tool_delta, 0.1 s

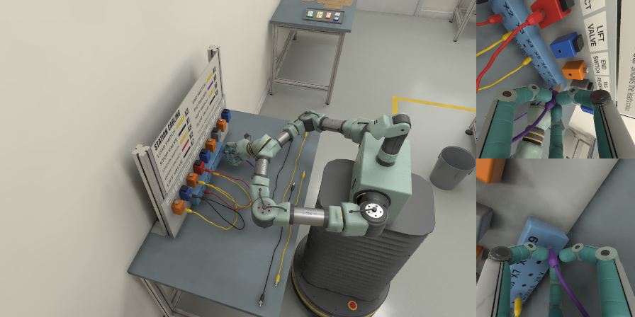R -108 1252 1155, -89 34 29, 33 94 -10, 18, tips 0 -20 132, 14 7 131, -13 7 131. L -71 1091 1012, -62 63 46, -65 -75 14, 10, tips 0 9 132, 14 -7 132, -13 -6 132. Base. Camera 1299, -3 75 67, 100 3 0

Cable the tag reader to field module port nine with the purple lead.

R500494467493500500499t500502499i500500499m500501500 L500500500500500500490t500499500i487503491m512502492
